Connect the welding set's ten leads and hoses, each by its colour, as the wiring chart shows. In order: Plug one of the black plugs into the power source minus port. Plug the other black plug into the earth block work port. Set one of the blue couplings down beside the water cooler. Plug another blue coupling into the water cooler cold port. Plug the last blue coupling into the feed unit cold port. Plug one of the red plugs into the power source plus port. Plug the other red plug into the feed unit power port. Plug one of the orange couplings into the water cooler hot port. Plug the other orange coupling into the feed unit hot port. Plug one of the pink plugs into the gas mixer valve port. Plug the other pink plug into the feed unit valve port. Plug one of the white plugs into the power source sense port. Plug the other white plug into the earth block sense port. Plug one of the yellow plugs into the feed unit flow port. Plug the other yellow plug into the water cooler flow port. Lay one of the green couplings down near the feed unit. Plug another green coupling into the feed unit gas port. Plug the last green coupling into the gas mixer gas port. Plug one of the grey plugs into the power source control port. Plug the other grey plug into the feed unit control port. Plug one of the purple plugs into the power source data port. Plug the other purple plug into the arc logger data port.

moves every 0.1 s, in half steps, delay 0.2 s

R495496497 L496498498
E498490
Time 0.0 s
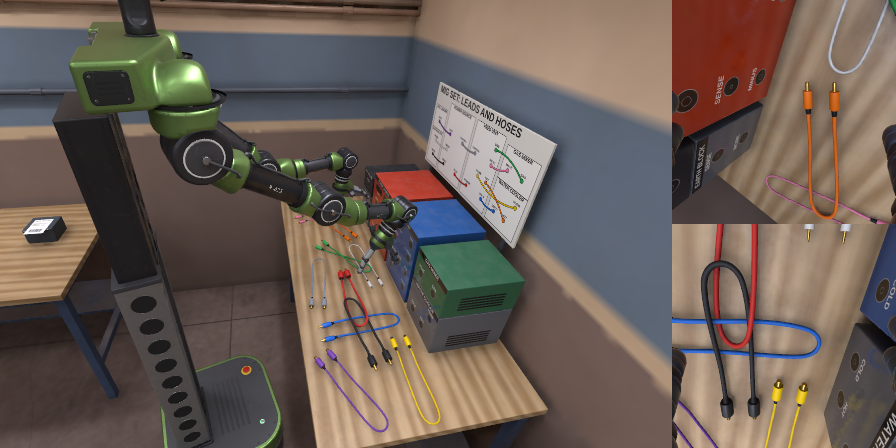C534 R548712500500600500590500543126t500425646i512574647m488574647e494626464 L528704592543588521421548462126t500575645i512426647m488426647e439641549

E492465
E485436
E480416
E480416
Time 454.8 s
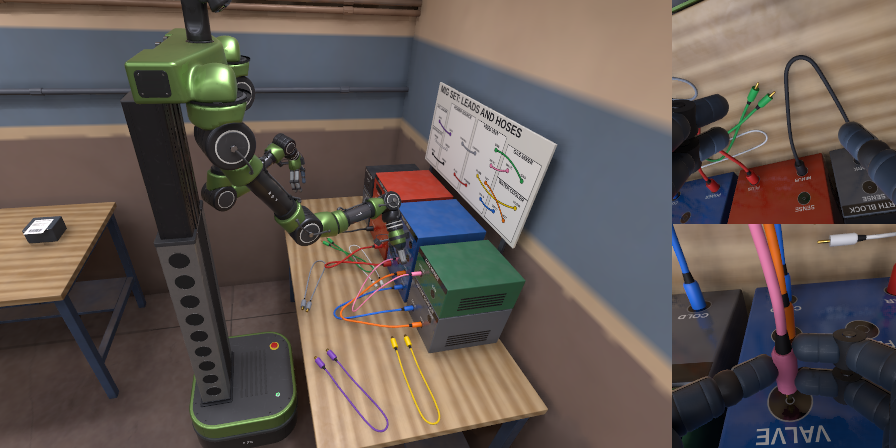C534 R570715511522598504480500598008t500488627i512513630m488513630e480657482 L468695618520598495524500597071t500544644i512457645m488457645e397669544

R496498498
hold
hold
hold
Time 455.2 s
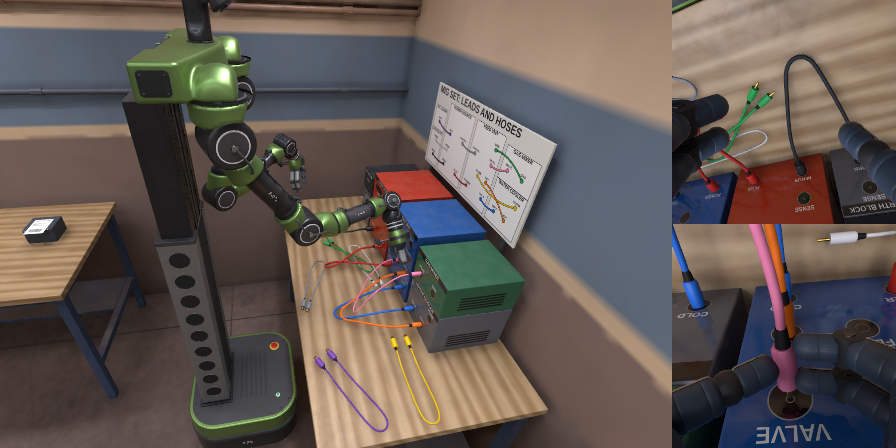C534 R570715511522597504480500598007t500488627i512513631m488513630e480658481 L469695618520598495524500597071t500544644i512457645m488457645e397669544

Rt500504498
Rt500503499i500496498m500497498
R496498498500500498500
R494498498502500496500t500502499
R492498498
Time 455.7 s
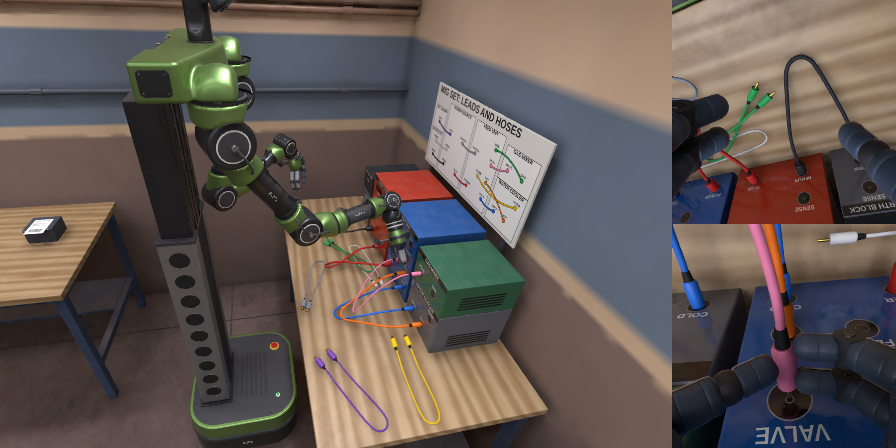C534 R570715511522597504480500598008t500488628i512513631m488513630e480658481 L469695618520598495524500597071t500544644i512457645m488457645e397669544

R494498498502500496500
Rm500498499
hold
Ri500497498
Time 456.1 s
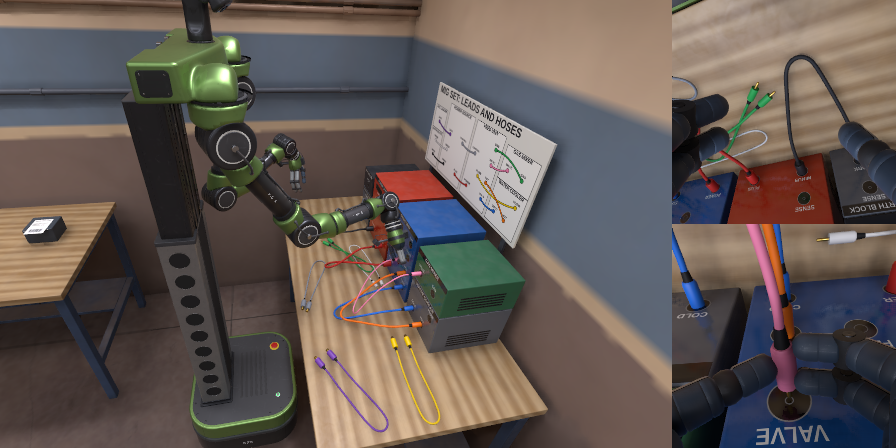C534 R569715511524597505480500598008t500487628i512513631m488513630e478659481 L469695618520598495524500597071t500544644i512457645m488457645e397669544

hold
Ri500496498
Rt500504498
R500496496m500497499
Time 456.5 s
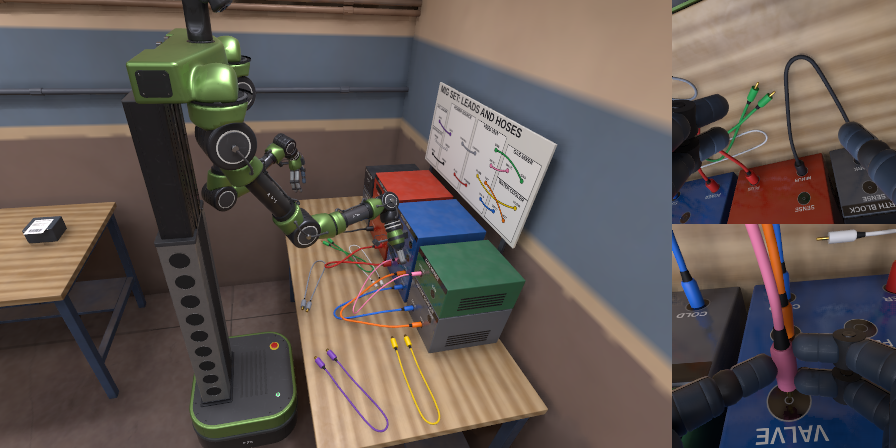C534 R569715511524597505480500598008t500487628i512513631m488513630e478659481 L469695618520598495524500597071t500544644i512457645m488457645e397669544

hold
hold
R502496498
R502498500
hold
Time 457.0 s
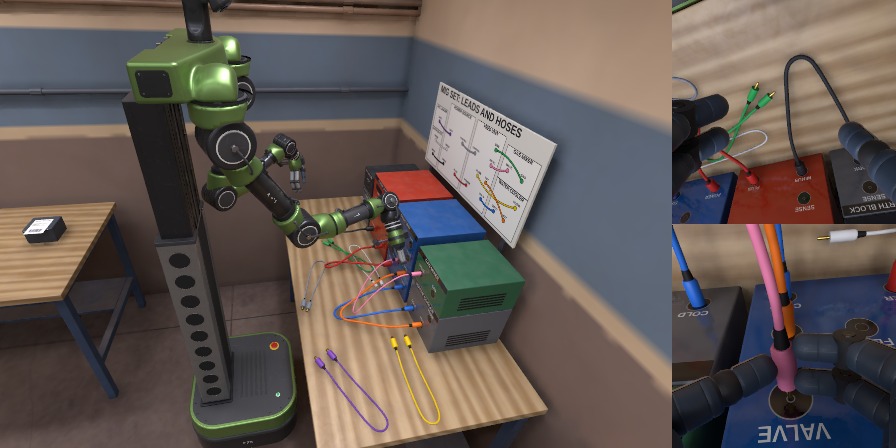C534 R569715511524597505480500598008t500488628i512513631m488513630e478659480 L469695618520598495524500597071t500544644i512457645m488457645e397669544

R500498500
R502498500
hold
R502498498
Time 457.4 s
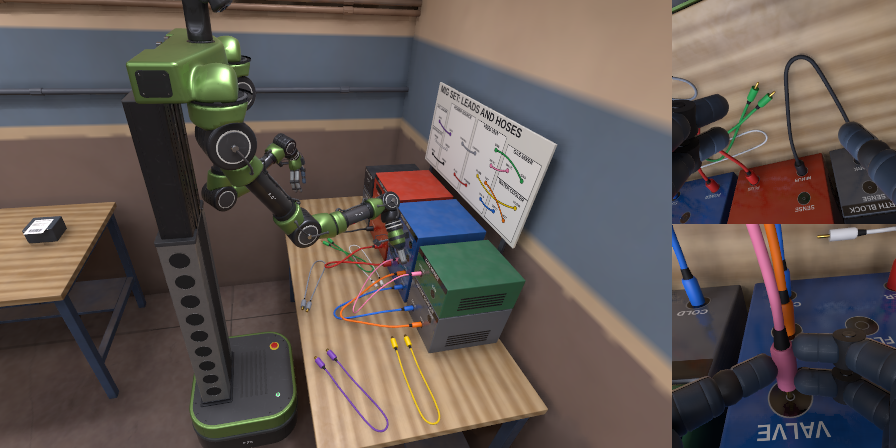C534 R570715511524597505480500598008t500488628i512513631m488513630e478659481 L469695618520598495524500597071t500544644i512457645m488457645e397669544

R502498500
R504498500
R504498500
hold
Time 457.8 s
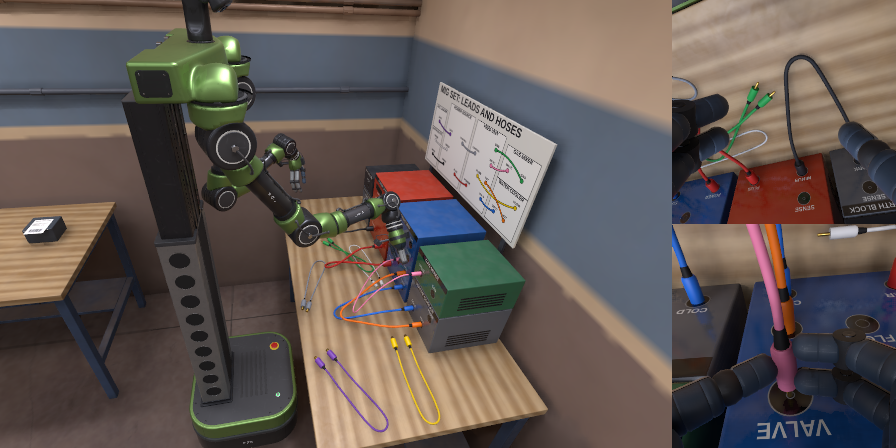C534 R570715511524597505480500598008t500488628i512513631m488513630e479658481 L469695618520598495524500597071t500544644i512457645m488457645e397669544

R504498498
hold
R504498500i500495498
R498498498t500505497i500495497m500496498
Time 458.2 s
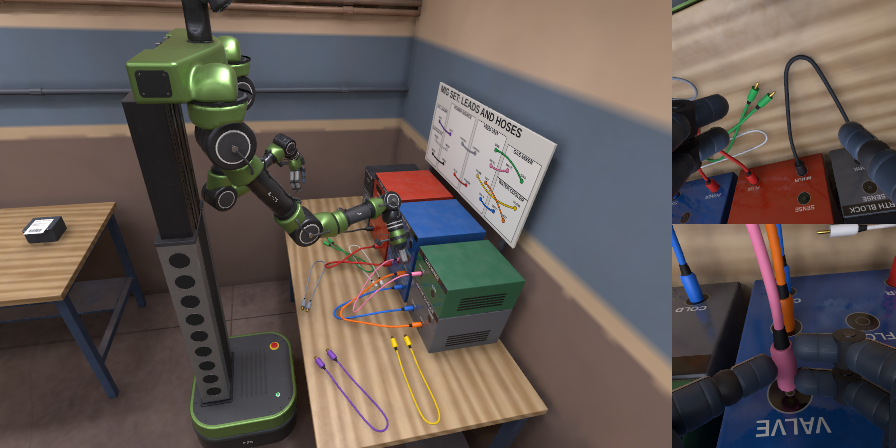C534 R571715511524597505480500598008t500488628i512513630m488513630e480658481 L468695618520598495524500597071t500544644i512457645m488457645e397669544

Rt500506497
R498500498i500495497
Rm500495498
hold
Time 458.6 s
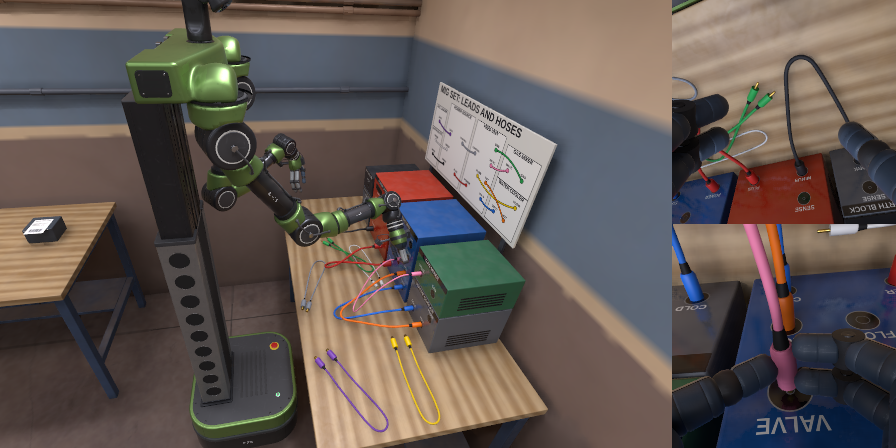C534 R571715511524597505480500598008t500488628i512513630m488513630e480658481 L469695618520598495524500597071t500544644i512457645m488457645e397669544

hold
hold
Rt500502499i500497499m500498499
R498498498t500499500i500500501m500501500
Rt500498500i500502500m500502500
